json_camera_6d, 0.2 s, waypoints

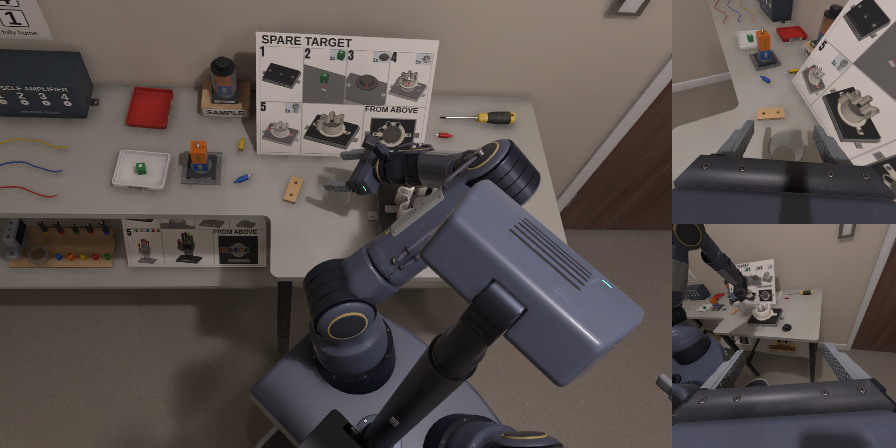R 572 238 950, -38 -51 77, 93 -20 32, 110. L 4 -121 1350, -76 -3 64, 42 -77 47, 83. Base. Camera 1236, 9 -48 -87
{"right": {"position": [0.572, 0.238, 0.950], "rotation": [0.014, -0.835, -0.550, 0.926, -0.196, 0.322], "gripper": 0.110}, "left": {"position": [0.004, -0.121, 1.350], "rotation": [-0.487, -0.633, -0.602, 0.424, -0.774, 0.471], "gripper": 0.083}, "base": [0.000, 0.000, 0.000]}

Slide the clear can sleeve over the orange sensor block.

{"right": {"position": [0.572, 0.238, 0.950], "rotation": [0.013, -0.835, -0.550, 0.926, -0.197, 0.321], "gripper": 0.110}, "left": {"position": [0.030, -0.114, 1.349], "rotation": [-0.486, -0.654, -0.580, 0.466, -0.755, 0.461], "gripper": 0.083}, "base": [0.000, 0.000, 0.000]}
